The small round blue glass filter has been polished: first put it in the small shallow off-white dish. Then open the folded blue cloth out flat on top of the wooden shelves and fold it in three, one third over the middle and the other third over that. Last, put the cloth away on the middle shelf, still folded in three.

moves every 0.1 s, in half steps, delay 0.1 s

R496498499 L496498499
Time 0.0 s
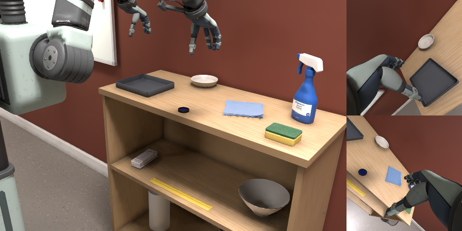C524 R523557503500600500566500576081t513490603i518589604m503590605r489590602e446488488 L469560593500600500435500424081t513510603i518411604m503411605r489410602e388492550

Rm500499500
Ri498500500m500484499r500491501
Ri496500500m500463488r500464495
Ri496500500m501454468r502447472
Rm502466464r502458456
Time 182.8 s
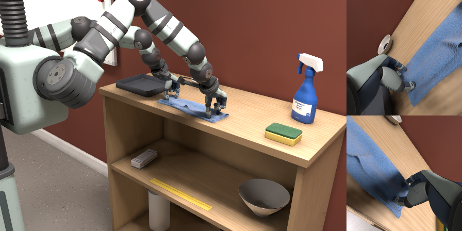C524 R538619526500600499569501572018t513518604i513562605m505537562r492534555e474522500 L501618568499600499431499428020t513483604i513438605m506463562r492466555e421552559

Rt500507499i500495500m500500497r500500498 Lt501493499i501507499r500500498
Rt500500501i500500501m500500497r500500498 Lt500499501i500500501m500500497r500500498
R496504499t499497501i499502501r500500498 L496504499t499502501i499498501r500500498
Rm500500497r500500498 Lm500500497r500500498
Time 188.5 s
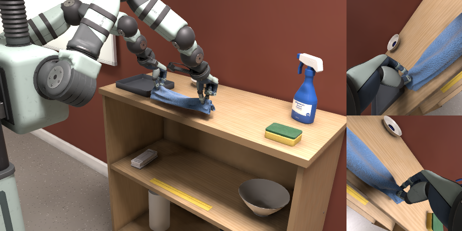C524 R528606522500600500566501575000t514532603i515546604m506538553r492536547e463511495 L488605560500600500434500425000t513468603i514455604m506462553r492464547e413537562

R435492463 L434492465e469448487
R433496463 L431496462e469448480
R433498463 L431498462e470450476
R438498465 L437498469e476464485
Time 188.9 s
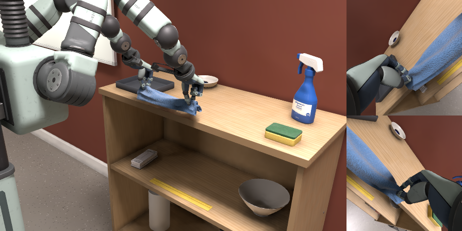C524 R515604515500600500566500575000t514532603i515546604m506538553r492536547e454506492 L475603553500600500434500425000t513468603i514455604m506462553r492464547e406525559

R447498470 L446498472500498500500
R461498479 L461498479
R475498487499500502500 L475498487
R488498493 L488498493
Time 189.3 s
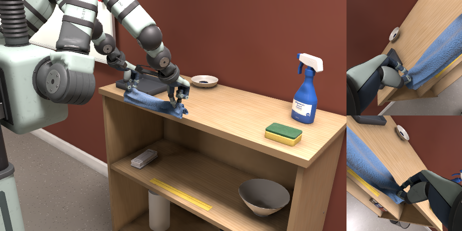C524 R505604509501600500566500575000t514532603i515546604m506538553r492536547e447503489 L464603547501600500434501425000t513468603i514455604m506462553r492464547e402519556

R494498498
hold
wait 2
R498502499 L496502499
R498508499e503512503 L496508499e501512503
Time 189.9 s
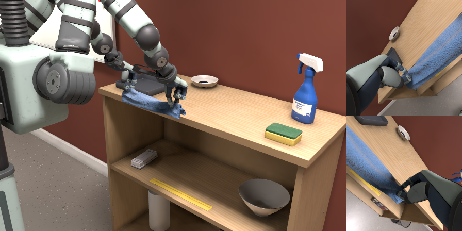C524 R503604508500600500566500575000t514532603i515546604m506538553r492536547e446503488 L463603546500600500434500425000t513468603i514455604m506462553r492464547e401519556

R498514499e501520504 L497516501e499520502
R498520499e497526501 L497522501e499526502
R498526499e500530500 L497526501e499530502
R496534499e502538501 L496534499e499536502
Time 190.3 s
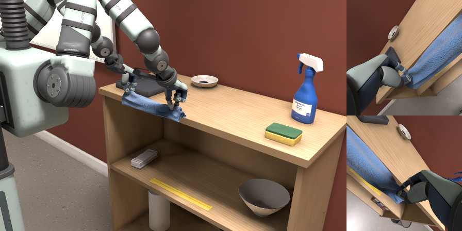C524 R503607508500600500566500575000t514532603i515546604m506538553r492536547e446506489 L463606546500600500434500425000t513468603i514455604m506462553r492464547e401522556

R496540499e503542503 L498540499e500542500
R497546501e507546505 L498546499e504546501
R497552501e513546505 L498552499e506548502
R498546499e509544503 L498548499e504546501
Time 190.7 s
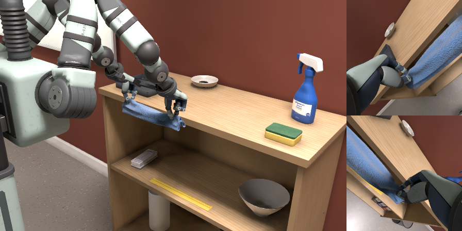C524 R503616508500600500566500575000t514532603i515546604m506538553r492536547e447514489 L463614546500600500434500425000t513468603i514455604m506462553r492464547e402530556

R496542499e506544502 L498542499e502544501
R496540499e501542503 L496538499e499542502
R496540499e502544501 L496540501e499542502
R498540499e502544501 L497542501e499542502
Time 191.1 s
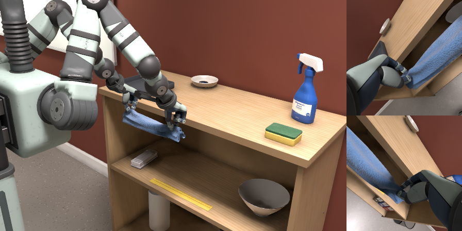C524 R503625508500600500566500575000t514532603i515546604m506538553r492536547e448523489 L463624546500600500434500425000t513468603i514455604m506462553r492464547e402539556

R498538499e499544502 L497540501e499542502
R497540501e501544503 L498540499e499542502
R497538501e502542501 L498538499e499542502
R498538499e502542501 L498538499e500542500
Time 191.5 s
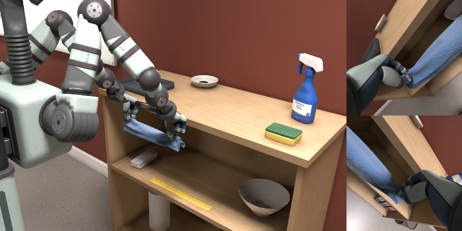C524 R503634508500600500566500575000t514532603i515546604m506538553r492536547e448532489 L463633546500600500434500425000t513468603i514455604m506462553r492464547e402548556

R498538499e500542500 L498538499e499542502
R498542499e503544503 L498542499e499544502
R498542499e501544503 L498542499e499544502
R498540499e499544502 L497540501e499544502
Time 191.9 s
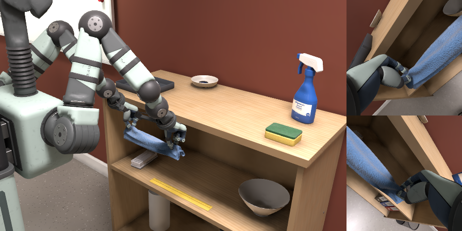C524 R503643508500600500566500575000t514532603i515546604m506538553r492536547e448541489 L463642546500600500434500425000t513468603i514455604m506462553r492464547e402557556

R498542499e502544501 L496542501e499544502
R496542501e502544501 L496542499e500544500
R496542501e501544503 L498542499e500544500
R498538499e499544502 L498540499e500542500
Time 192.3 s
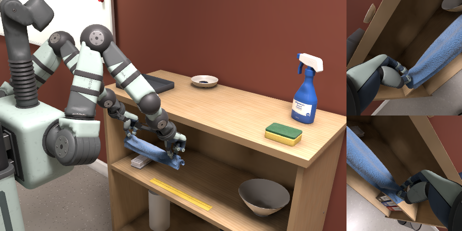C524 R503652508500600500566500575000t514532603i515546604m506538553r492536547e448550489 L463651546500600500434500425000t513468603i514455604m506462553r492464547e402566556

R498538499e502544501 L497540501e499542502
R498538499e502542501 L498540499e499542502
R498538499e502542501 L498538499e499542502
R498542499e504544501 L498542499e502544501
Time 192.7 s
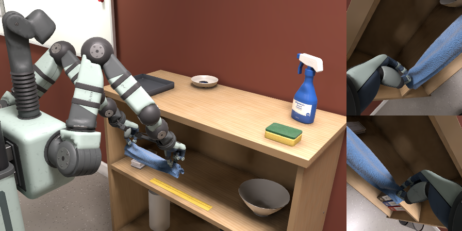C524 R503660508500600500566500575000t514532603i515546604m506538553r492536547e448558489 L463659546500600500434500425000t513468603i514455604m506462553r492464547e402575556

R498542499e502544501 L497542501e499544502
R498542499e501546503 L498544499e499544502
R498542499e501546503 L498542499e499544502
R498542499e503546503 L498542499e500544500
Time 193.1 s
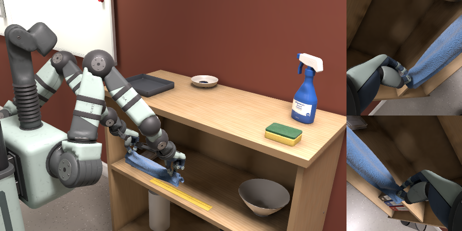C524 R503669508500600500566500575000t514532603i515546604m506538553r492536547e448567489 L463668546500600500434500425000t513468603i514455604m506462553r492464547e402584556

R497540501e500544500 L498538499e499542502
R497540501e502544501 L498542499e499544502
R498540499e502544501 L498542499e499544502
R498542499e504544501 L497542501e499544502
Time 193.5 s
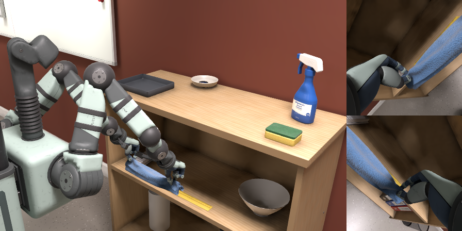C524 R503678508500600500566500575000t514532603i515546604m506538553r492536547e448576489 L463677546500600500434500425000t513468603i514455604m506462553r492464547e402593556

R498542499e502544501 L497540501e499542502
R498540499e499544502 L498540499e499544502
R498540499e501544503 L498542499e500544500
R498538499e500542500 L498540499e500542500
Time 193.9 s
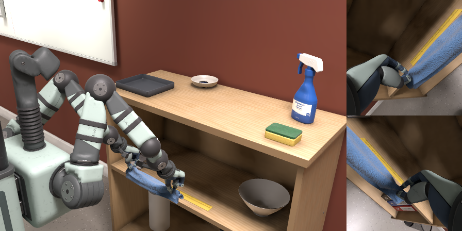C524 R503687508500600500566500575000t514532603i515546604m506538553r492536547e448585489 L463686546500600500434500425000t513468603i514455604m506462553r492464547e402601556

R498540499e502542501 L498540499e499542502
R498536499e498542499 L498538499e499542502
R497532501e494540500 L497532501e495540502
R497524501e492536499 L497524501e494532500
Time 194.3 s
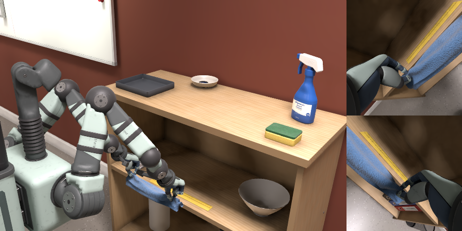C524 R503696508500600500566500575000t514532603i515546604m506538553r492536547e448594489 L463695546500600500434500425000t513468603i514455604m506462553r492464547e402610556

R498518499e496524499 L498516499e497524501
R500510500e502514501 L498510499e500514500
Re504506501
R498500499
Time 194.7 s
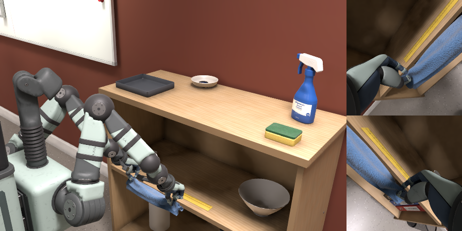C524 R503700508500600500566500575000t514532603i515546604m506538553r492536547e446599488 L463699546500600500434500425000t513468603i514455604m506462553r492464547e401615556

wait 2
R499500502 L499502502
R509498512 L509500512
R521498525503500499500 L521498525
R537496543503500497500 L537498543503500497500
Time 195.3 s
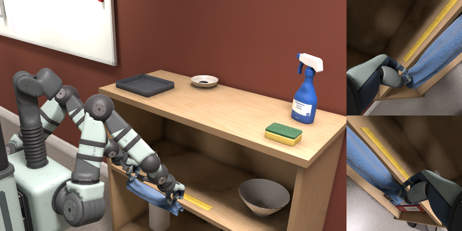C524 R504700509500600500566500575000t514532603i515546604m506538553r492536547e447600489 L463699547500600500434500425000t513468603i514455604m506462553r492464547e401615557

R552496562504500495500 L553498560
R561496573504498495500 L563498572504500495500
R566498577506500496500 L567498578504502495500
R567498578 L567500578
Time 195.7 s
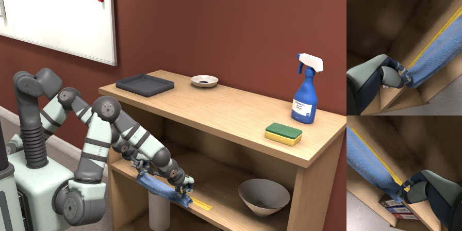C524 R514700520502600502565497576000t514532603i515546604m506538553r492536547e452603494 L474699559502600502434503424000t513468603i514455604m506462553r492464547e403619559

R565500579503500497500e539538538 L566504575503500499500
R563506574 L563510572
R556514567 L559516566
R548522556498500499500 L550522556498500499500
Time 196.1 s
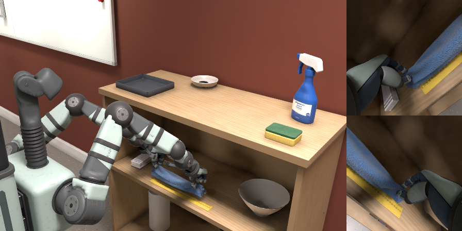C524 R528700537503600504565495576000t514532603i515546604m506538553r492536547e460611501 L488700575502600504434504425000t513468603i514455604m506462553r492464547e409626561

R539526546497500501500 L539528546
R529528536497500501500 L528528536497500501500
R522524527497502501500 L522526527497500501500
R516522521497500503500 L517522519497500503500
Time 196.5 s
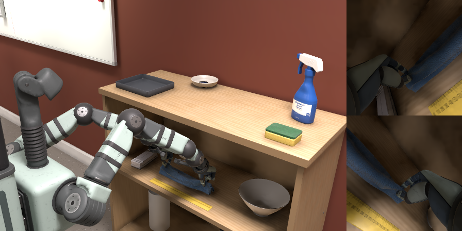C524 R537706547502600502565497576000t514532603i515546604m506538553r492536547e468618505 L497705585501600502434503425000t513468603i514455604m506462553r492464547e415635560

R513520517 L512522515497500503500
R509520512497500501500 L509520512497500501500
R504518508497500501500 L505520508497500501500
R501514503 L501514503
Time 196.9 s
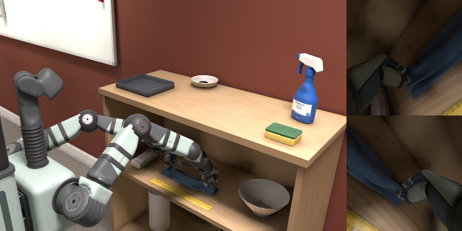C524 R540711550500600500565500576000t514532603i515546604m506538553r492536547e472623507 L500710588499600500434499425000t513468603i514455604m506462553r492464547e418642559

R502508501 L499510502
R500502500500500500500
R497500501
hold
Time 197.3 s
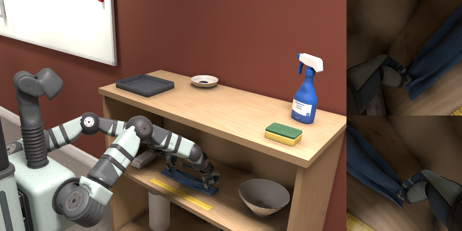C524 R541713551499600499565501576000t514532603i515546604m506538553r492536547e474625508 L501713589499600499434499425000t513468603i514455604m506462553r492464547e419644559

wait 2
L496500499
R498500499 L496502499
R498502499 L498502499
R498504499 L498502499
L498502499
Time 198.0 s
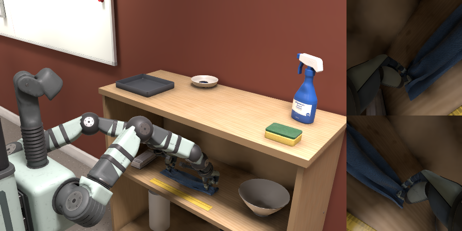C524 R541714551499600499565501576000t514532603i515546604m506538553r492536547e474625508 L501713589499600499434499425000t513468603i514455604m506462553r492464547e419644559

R498500499
R498496499t500508497i500493497m500500502r500499502 L498500499t501491497i501507497m500500502r500501502
R498494499t499500500i499501500m500499506r500499504 L496498499t500499500i500499500m500501506r500502505
R500492500t499494502i498507502m499500507r500497506 Lt499505501i498493501r500501506
